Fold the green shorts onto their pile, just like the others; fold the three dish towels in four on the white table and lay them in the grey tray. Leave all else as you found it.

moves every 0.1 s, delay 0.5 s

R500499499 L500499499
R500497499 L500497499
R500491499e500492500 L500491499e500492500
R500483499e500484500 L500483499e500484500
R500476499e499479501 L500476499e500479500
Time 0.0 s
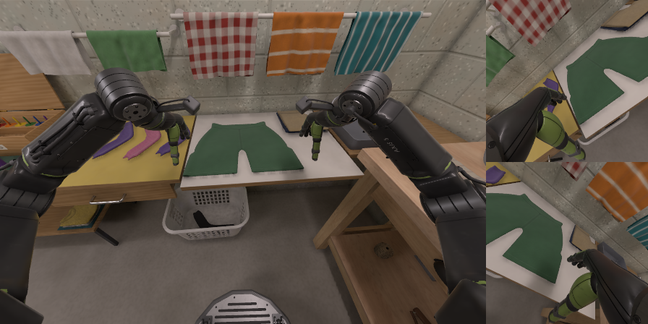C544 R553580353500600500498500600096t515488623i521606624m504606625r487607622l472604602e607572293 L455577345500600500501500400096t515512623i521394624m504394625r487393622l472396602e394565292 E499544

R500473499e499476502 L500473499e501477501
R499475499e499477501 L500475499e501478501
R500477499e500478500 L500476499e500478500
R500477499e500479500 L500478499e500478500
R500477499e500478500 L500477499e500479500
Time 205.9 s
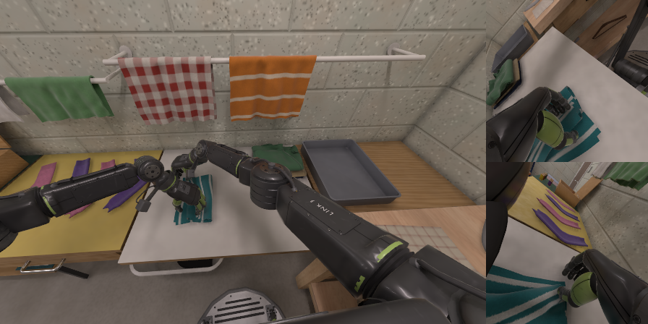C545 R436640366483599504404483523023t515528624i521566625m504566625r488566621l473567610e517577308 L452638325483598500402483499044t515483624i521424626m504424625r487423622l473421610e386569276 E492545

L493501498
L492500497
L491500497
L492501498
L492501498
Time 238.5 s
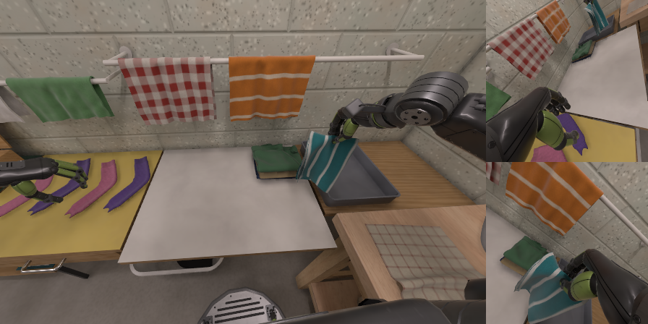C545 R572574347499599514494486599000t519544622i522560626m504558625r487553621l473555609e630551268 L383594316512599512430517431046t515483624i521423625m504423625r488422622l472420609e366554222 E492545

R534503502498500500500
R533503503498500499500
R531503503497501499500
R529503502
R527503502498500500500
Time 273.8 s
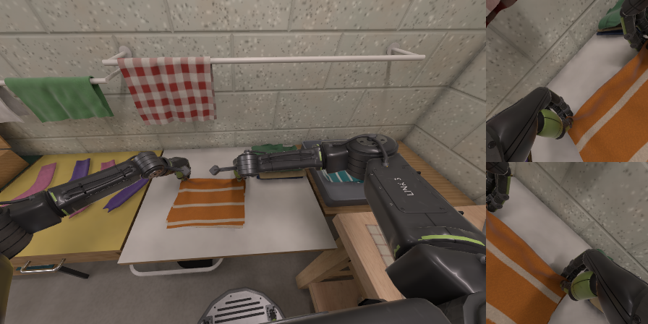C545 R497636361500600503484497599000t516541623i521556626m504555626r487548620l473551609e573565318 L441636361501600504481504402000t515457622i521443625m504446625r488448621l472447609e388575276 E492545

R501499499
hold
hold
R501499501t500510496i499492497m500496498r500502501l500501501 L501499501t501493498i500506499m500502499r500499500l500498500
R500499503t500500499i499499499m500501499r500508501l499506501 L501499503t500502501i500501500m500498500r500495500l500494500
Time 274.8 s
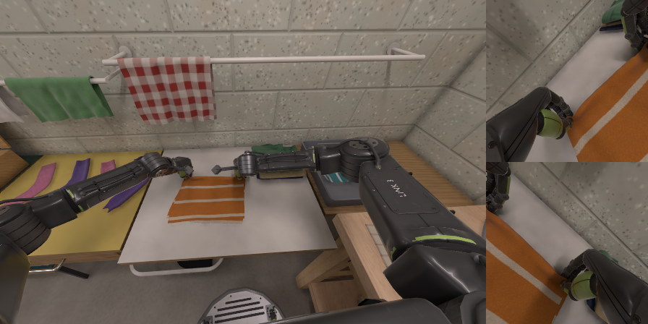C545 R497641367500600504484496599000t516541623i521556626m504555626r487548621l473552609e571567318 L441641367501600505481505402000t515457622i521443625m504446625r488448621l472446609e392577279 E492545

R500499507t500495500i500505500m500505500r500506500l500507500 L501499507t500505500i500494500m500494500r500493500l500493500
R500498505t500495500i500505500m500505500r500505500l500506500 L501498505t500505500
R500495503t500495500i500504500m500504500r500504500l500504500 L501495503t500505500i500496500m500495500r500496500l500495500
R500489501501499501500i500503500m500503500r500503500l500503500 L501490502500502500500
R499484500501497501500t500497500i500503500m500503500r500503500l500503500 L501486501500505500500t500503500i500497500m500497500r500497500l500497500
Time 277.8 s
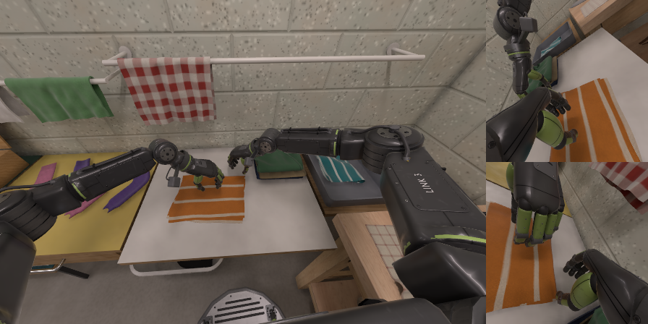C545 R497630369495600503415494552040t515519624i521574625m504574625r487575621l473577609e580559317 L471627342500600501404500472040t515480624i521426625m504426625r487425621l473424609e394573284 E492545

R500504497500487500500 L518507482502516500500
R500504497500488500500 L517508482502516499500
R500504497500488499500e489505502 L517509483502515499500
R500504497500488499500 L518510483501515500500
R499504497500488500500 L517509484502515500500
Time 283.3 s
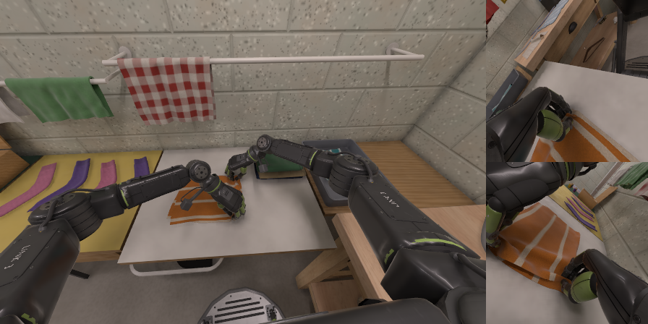C545 R493644368489599500401489500001t517543620i521557623m504561624r487559621l473561610e568579316 L490644324503600507408500539002t516457620i521441623m504438624r487439622l472437609e408583290 E492545

R498502498i500493498r500499500l500499500
Rt500510497i500492498r500499500 Li500509497
Rm500496499 L497503499t501490496m501504499r500502500l501501500
R499503498r500499500l500499500
Rt500511496i499491497m501495499r500498500l500498500
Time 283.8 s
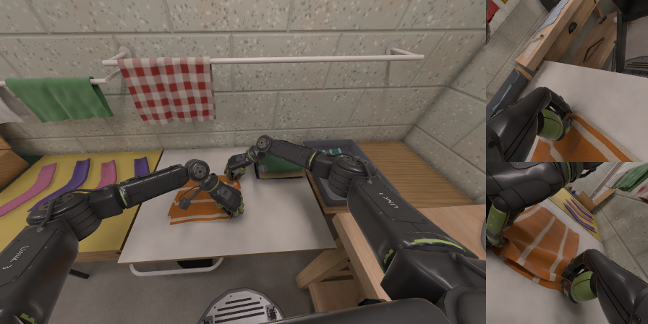C545 R492644368487599501401487500000t516543621i520557624m504558624r487556621l473558610e567580316 L489644325503600507408500539001t516457621i521441624m504440624r487442622l472440609e407583290 E492545

Ll500501500
hold
Rt501512495i500490496m500495498r500499500
Li500510497
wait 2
Lm500504499
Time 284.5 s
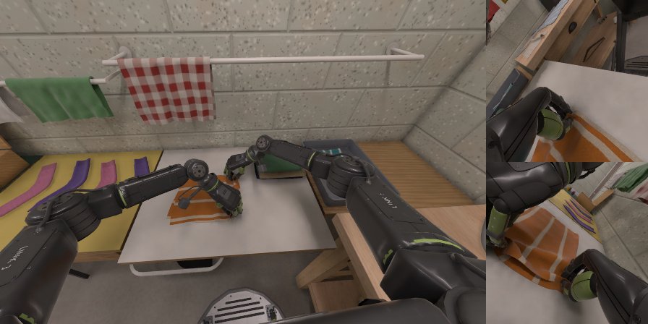C545 R491644368486599500401486500000t516543622i520557625m504557625r487553621l473555610e567580316 L489643325503600507408500539000t516457621i521441625m504441624r487445622l473443609e407583290 E492545

hold
R500502498 L498501499500499501500t500489496r500501500
R500499498 L498498499i499510497m500504498l500501500
R500495498500500499500 L498495499500498501500
R499491498501500498500 L499491499499497501500m500505498
R499487498501501498500l499499500 L500488498499497501500t501488495i499510496r500501500
R499486498500501498500 L500487498499497501500
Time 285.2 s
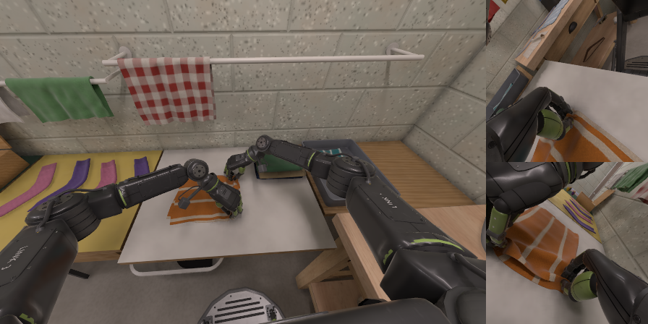C545 R491644368486599500401486500000t517543622i521557625m504557625r487552621l473555610e567580316 L489643325503600507408500539000t517457621i521442625m504441625r487445622l473443609e407583290 E492545

R500486498 L500486499499497501500
R500486498500500498500 L500486500499497500500
R500487499 L500487500499497500500
R499487499500500498500 L499488499500497500500
R499489498 L500489499500497500500
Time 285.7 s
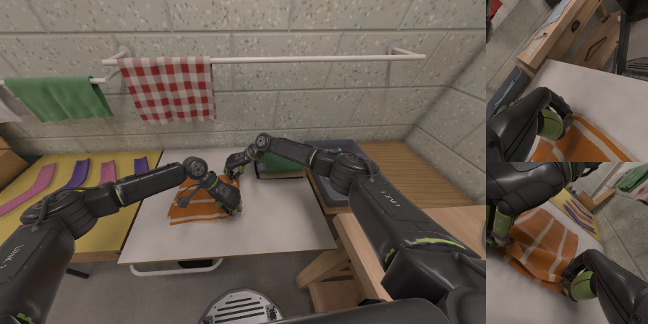C545 R491642367488599500401488500000t517543622i521557625m504554624r487552621l473555610e569578316 L488641325502600506407499536000t516457622i521442625m504442625r487446622l472444609e406581290 E492545

R499490498500501499500 L500490499499497500500
R500492499500501499500 L500493499499498501500
L500496499
hold
hold
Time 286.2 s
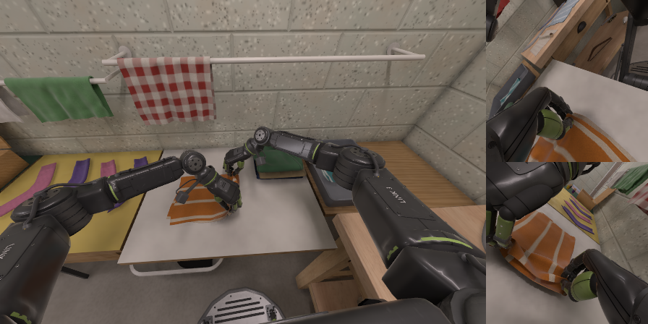C545 R491634367491600500400491501000t517543622i521557625m504554624r487552621l472554610e570573317 L488634325500600504405499530000t516457622i520442625m504442625r487447622l472444609e405578290 E492545

hold
hold
hold
R499498498
hold
R500499499
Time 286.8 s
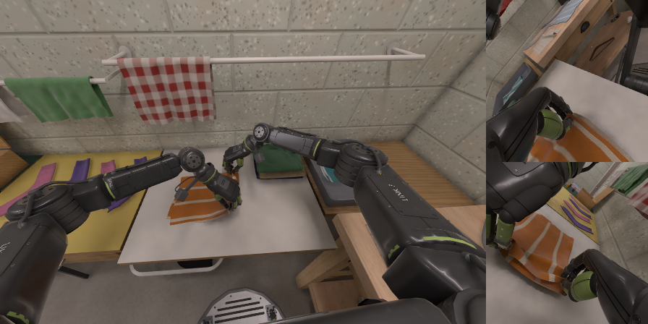C545 R491631367493600500400493502000t517543622i521557625m504554624r487552621l472554610e570571317 L488631325499600503404499527000t516457622i520442625m504442625r487447622l472444609e405577290 E492545

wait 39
R500493499 L500493499
R499487499501500499500e499490502 L500487499500499500500
R499483499e499487503 L500484499499498499500
R499482498500500499500 L501483499
R500481498 L501482500499499500500
R500480499500500499500 L501480500499499500500e500488504
R500479500500500498500 L500479499499499500500
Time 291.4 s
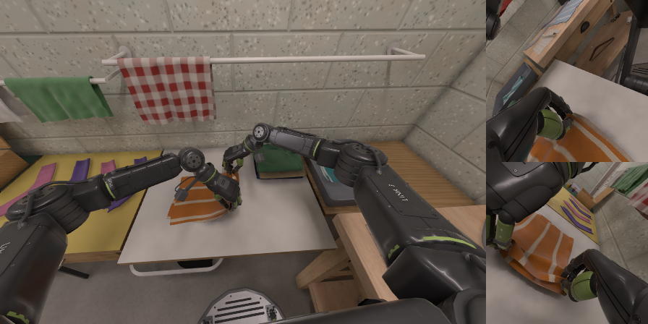C545 R490631367493600500400493502000t517543622i521557625m504554624r487552621l472554610e570571317 L488630325499600503404499527000t516457622i520442625m504442625r487447622l472444609e404577290 E492545

R500478499 L500478499499499500500
R499477499 L501477499499498500500
R500477499500500499500 L501477499
R500476499 L501477499
R500476498e499485501 L501477499500499500500
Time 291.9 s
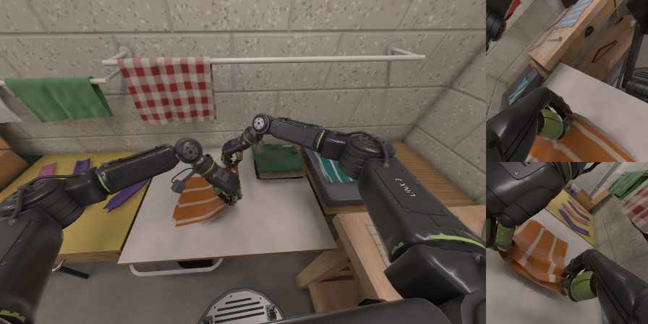C545 R490622367494600501400494502000t517543622i521557625m504554624r487552621l472554610e571565318 L488621325500600501403500525000t516457622i520442625m504442625r487447622l472444609e404572291 E492545

R500476499 L502477499
R502477499 L503477499
R503477499 L504477499e504486504
R504477499 L505478499500499500500
R505477499 L506478499
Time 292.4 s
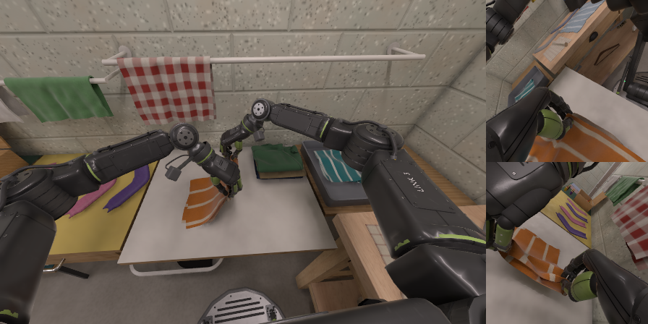C545 R490610367497600500400497502000t517543622i521557625m504554624r487552621l472554610e571559319 L488610325500600500403500523000t516457622i520442625m504442625r487447622l472444609e403566292 E492545

R506479498 L507479499
R507480498 L508479499
R507480499 L507481499500499500500
R507482499 L507482499
R507483499 L507483499
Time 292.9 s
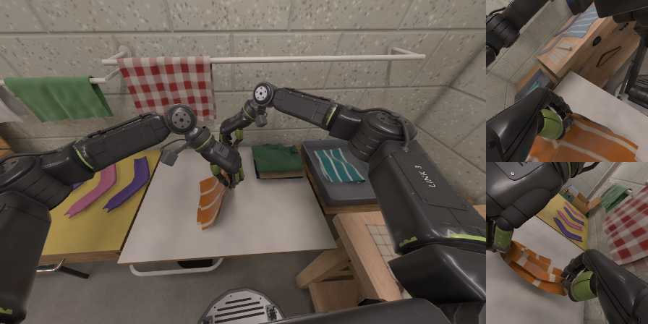C545 R491598367497600500400497502000t517543622i521557625m504554624r487552621l472554610e572551319 L490598325500600500402500522000t516457622i520442625m504442625r487447622l472444609e404560294 E492545

R506484499 L506485499
R505486499 L505488499
R503492498 L503492498
hold
hold
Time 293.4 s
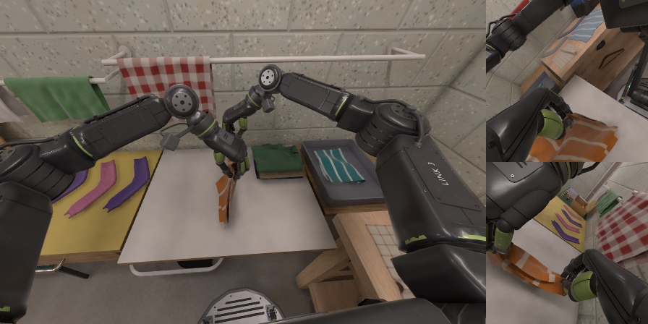C545 R494588367497600500400497502000t517543622i521557625m504554624r487552621l472554610e574547318 L494588325500600500402500521000t516457622i520442625m504442625r487447622l472444609e408555296 E492545

L500499499
hold
R500499499
hold
hold
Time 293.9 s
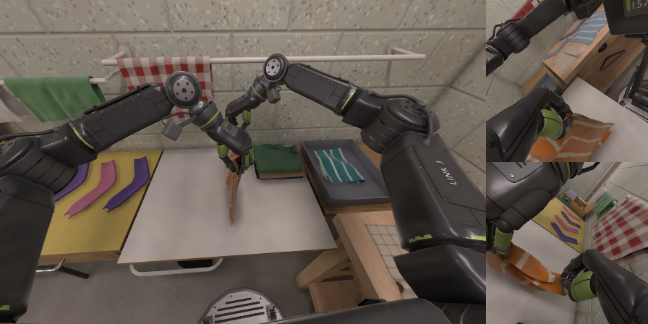C545 R497583367497600500400497502000t517543622i521557625m504554624r487552621l472554610e575545318 L496583325500600500402500521000t516457622i520442625m504442625r487447622l472444609e410552297 E492545

hold
hold
hold
hold
hold
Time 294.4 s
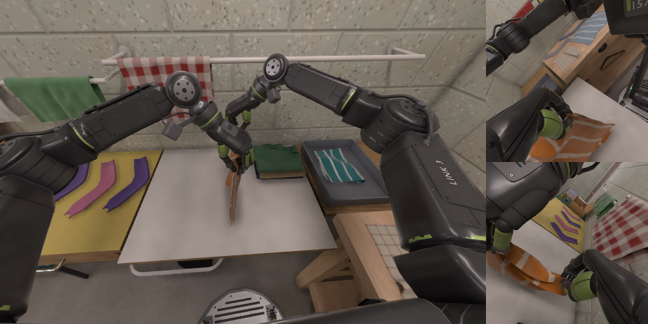C545 R497583367497600500400497502000t517543622i521557625m504554624r487552621l472554610e575545318 L496583325500600500402500521000t516457622i520442625m504442625r487447622l472444609e410552297 E492545

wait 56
R503493499 L503493499
R506487499 L506487500500499500500
R507485500 L508485500e509489504
R507488499 L507488499e507491503
R505491499500499500500 L505491499500499500500e505493502
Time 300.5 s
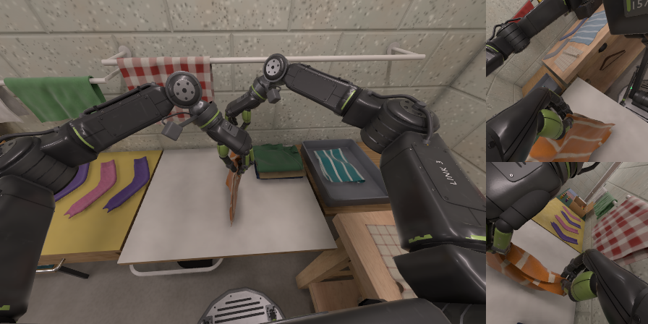C545 R497583367497600500400497502000t517543622i521557625m504554624r487552621l472554610e575545318 L496583325500600500402500521000t516457622i520442625m504442625r487447622l472444609e410552297 E492545

R503493499 L503493500
R502495499 L502495500
R501496499 L501496499
R500499499 L500499499
R498501499 L498502499
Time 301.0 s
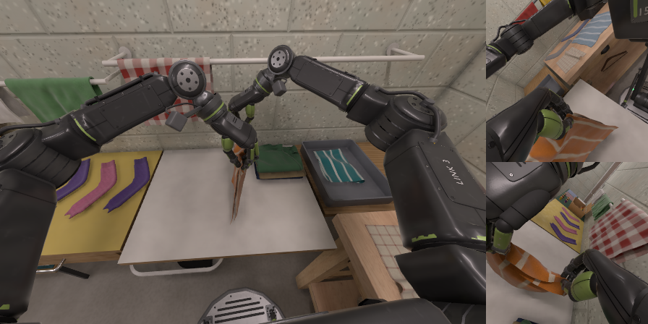C545 R500578367497600501400497501000t517543622i521557625m504554624r487552621l472554610e576544317 L499578326500600500402500520000t516457622i520442625m504442625r487447622l472444609e412549299 E492545

R497505499 L497505498
R496508499 L495507498
R495509498 L495509499
R494509498 L495510499
R493509498 L494509498
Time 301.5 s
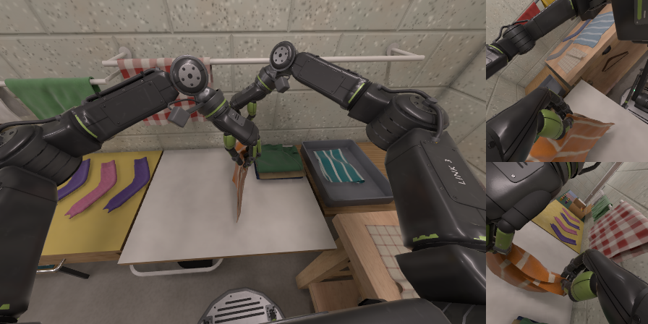C545 R500577367497600500400497501000t517543622i521557625m504554624r487552621l472554610e576543317 L500577326500600500402500519000t516457622i520442625m504442625r487447622l472444609e414548299 E492545

R492510498e495502501 L492509498
R490510498500501500500 L489511499
R488510499 L488512499
R487512499 L486512499
R486513499500501500500 L485513498
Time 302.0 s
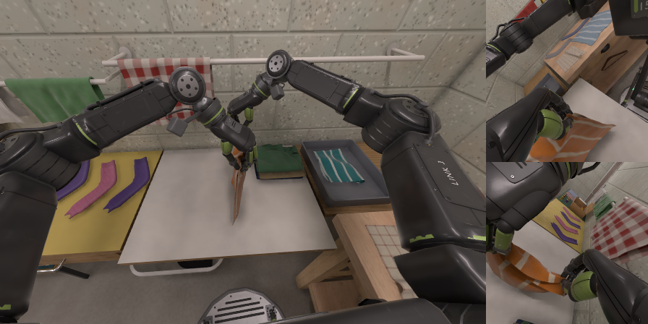C545 R498581368497600500400497501000t517543622i521557625m504554624r487552621l472554610e576545317 L498581326500600500402500519000t516457622i520442625m504442625r487447622l472444609e412551298 E492545

R484513498 L484513499
R484513498500501500500 L484513499
R483514498 L483514498
R484514499501501500500 L483514498
R483514499 L484514499e489505492
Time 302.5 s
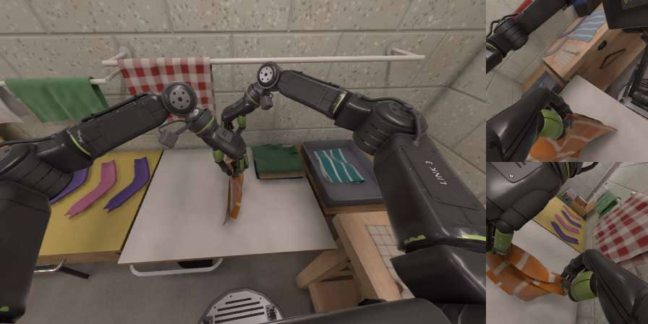C545 R493587368497600500400497502000t517543622i521557625m504554624r487552621l472554610e572547319 L493587326500600500402500519000t516457622i520442625m504442625r487447622l472444609e407555296 E492545

R484514498500501500500 L484514499
R485514498500501500500e486505501 L485513499
R485513499 L485513499
R485513499501501501500 L485514499
R485514498500501500500 L485514499
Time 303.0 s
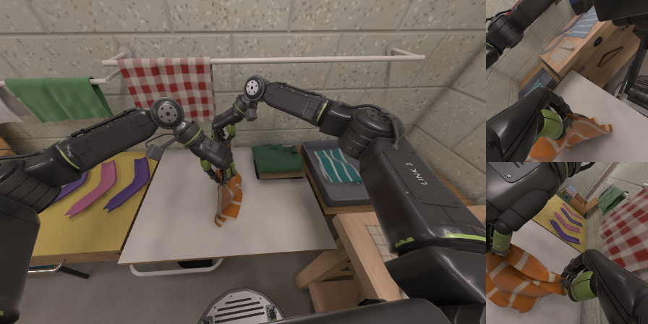C545 R484596368497600500400497504000t517543622i521557625m504554624r487552621l472554610e566551320 L483596326500600500402500519000t516457622i520442625m504442625r487447622l472444609e400560291 E492545

R485514499500501500500 L484514499
R484514498 L484514499
R484514498500501500500 L484515498
R485514499 L484514498
R485514499501501500500 L484514499
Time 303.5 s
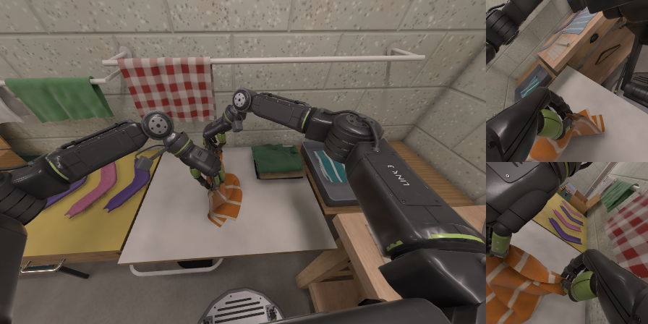C545 R476603367497600500400497505000t517543622i521557625m504554624r487552621l472554610e559554321 L476603326500600500402500519000t516457622i520442625m504442625r487447622l472444609e395563287 E492545

R484514498 L484514500
R484514498500501501500 L484515499
R485514499500501501500 L485514498
R491508499 L491508499
L498502499
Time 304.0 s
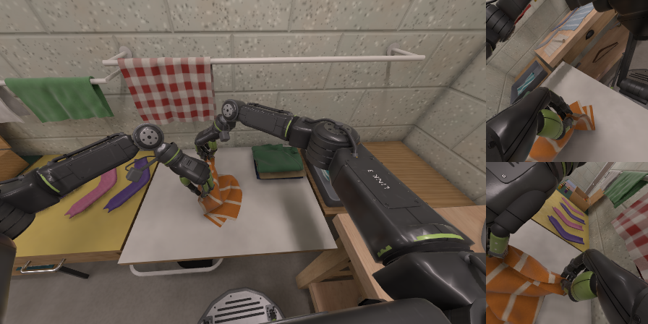C545 R467611368497600500400497506000t517543622i521557625m504554624r487552621l472554610e550559321 L467611326500600500402500519000t516457622i520442625m504442625r487447622l472444609e390567281 E492545

R502499499
hold
hold
hold
hold
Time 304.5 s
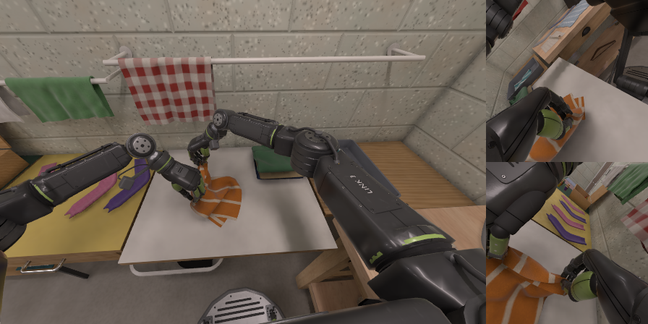C545 R459619368497600500400497508000t517543622i521557625m504554624r487552621l472554610e541563319 L459619326501600500402501519000t516457622i520442625m504442625r487447622l472444609e387570277 E492545

R502498498
hold
hold
hold
hold
